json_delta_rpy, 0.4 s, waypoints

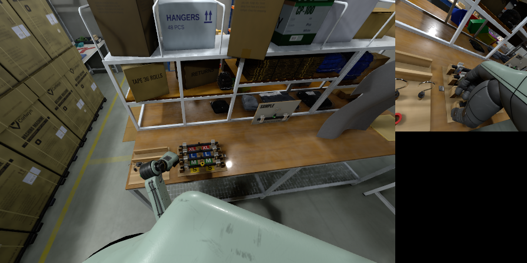R 358 -380 140, 2 -6 -100, -7 -100 6, 30, tips 19 32 148, 31 81 150, 8 81 149, -13 49 79. Base. Head -69 49. Camera 58 -73 911, 24 -61 -75, -93 -36 0

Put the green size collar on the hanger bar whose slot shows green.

{"arm": {"position": {"x": 108.6, "y": 53.9, "z": -18.4}, "rotation": {"roll": 1.3, "pitch": -5.7, "yaw": -23.7}, "thumb": {"thumb_x": 0.0, "thumb_y": -0.3, "thumb_z": 0.0}, "middle": {"middle_x": 0.8, "middle_y": 0.3, "middle_z": 0.0}, "ring": {"ring_x": 0.0, "ring_y": 0.0, "ring_z": 0.1}}}
